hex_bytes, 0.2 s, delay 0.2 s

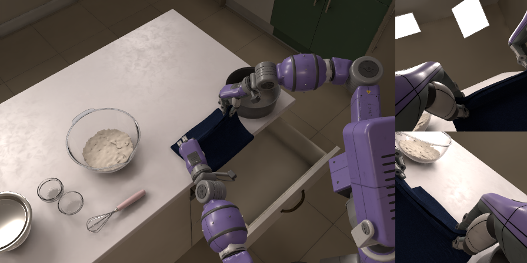R 109 1054 811, -3 99 -14, -90 3 43, 0, tips 16 38 125, 23 53 127, 3 52 126, -13 47 122. L -20 1054 675, -14 70 70, 44 67 -59, 1, tips 14 -38 126, 20 -54 127, 5 -54 126, -12 -49 120. Camera 2047, 0 82 57, 100 0 0

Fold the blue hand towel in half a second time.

7C987B8538377F5824FFF8008008008008008008008008008008008007CF7DF87481C7F580BFFF800800800800800800800800800800800800
